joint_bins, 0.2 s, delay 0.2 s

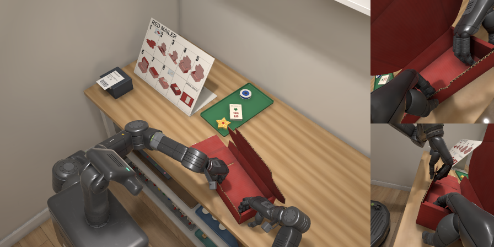R joints 58 42 -32 83 103 -93 -40, 490 -208 824, -30 23 -93, 27 95 15, 44, tips 15 18 124, 21 76 125, 4 76 125, -13 77 121, -27 79 108. L joints 81 13 -68 104 45 -97 63, 495 -44 855, -7 1 -100, -97 25 7, 0, tips 14 -38 124, 20 -51 126, 4 -51 125, -13 -50 122, -29 -49 109. Torso joints 179. Base. Camera -24 -469 2045, 41 48 -78, 75 -66 -1

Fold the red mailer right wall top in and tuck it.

131 128 126 129 125 126 129 84 128 130 128 128 126 128 128 125 128 128 125 128 128 128 128 128 128 128 128 128 128 128 2 128 128 128 128 128 128 128 127 128 128 128 128 128 128 128 128 128 128 128
